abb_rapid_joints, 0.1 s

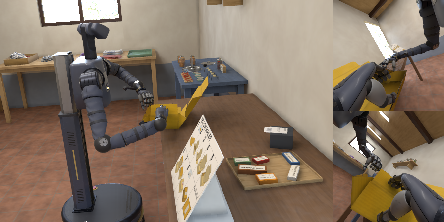R joints 6 29 -13 104 -66 65 103, 426 -78 853, 10 78 -61, 7 61 79, 83, tips 15 -2 125, 21 96 125, 4 95 125, -13 96 122, -28 96 107. L joints 34 74 -67 135 126 -13 -62, 335 82 884, 7 -61 -79, -35 72 -59, 41, tips 15 -20 124, 21 -76 125, 4 -77 125, -12 -78 122, -27 -80 109. Torso joints 631. Base. Camera 386 -2010 1517, 4 95 -31, 100 -6 -6
T_ROB_R: MoveAbsJ [6.1,29.3,-13.1,103.8,-65.8,65.5,103.0], vmax, fine, tool0;
T_ROB_R: g_MoveTo 83.0;
T_ROB_R: Set_thumb [14.9,-2.2,124.6];
T_ROB_R: Set_index [21.3,96.4,125.3];
T_ROB_R: Set_middle [3.7,95.2,125.1];
T_ROB_R: Set_ring [-12.6,96.4,121.5];
T_ROB_R: Set_little [-27.8,95.6,106.8];
T_ROB_L: MoveAbsJ [34.2,73.9,-66.6,134.9,126.3,-13.0,-61.6], vmax, fine, tool0;
T_ROB_L: g_MoveTo 41.3;
T_ROB_L: Set_thumb [15.3,-20.2,123.8];
T_ROB_L: Set_index [20.6,-75.7,125.3];
T_ROB_L: Set_middle [4.1,-77.2,125.3];
T_ROB_L: Set_ring [-12.4,-78.2,121.8];
T_ROB_L: Set_little [-27.5,-80.0,109.3];
Set_torso [630.6];
Set_base [0.0,0.0,0.0];

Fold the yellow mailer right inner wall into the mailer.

T_ROB_R: MoveAbsJ [6.2,29.4,-13.2,103.9,-66.1,65.4,103.2], vmax, fine, tool0;
T_ROB_R: g_MoveTo 81.9;
T_ROB_R: Set_thumb [15.0,-2.3,124.6];
T_ROB_R: Set_index [20.9,96.8,124.8];
T_ROB_R: Set_middle [3.6,93.1,125.3];
T_ROB_R: Set_ring [-12.6,96.0,121.7];
T_ROB_R: Set_little [-28.1,97.1,106.5];
T_ROB_L: MoveAbsJ [20.9,72.7,-56.9,134.9,136.9,-9.9,-69.5], vmax, fine, tool0;
T_ROB_L: g_MoveTo 46.5;
T_ROB_L: Set_thumb [14.5,-16.2,123.9];
T_ROB_L: Set_index [20.6,-77.9,125.3];
T_ROB_L: Set_middle [3.8,-77.5,125.3];
T_ROB_L: Set_ring [-12.5,-78.0,121.8];
T_ROB_L: Set_little [-27.3,-80.1,109.0];
Set_base [0.1,0.0,0.0];
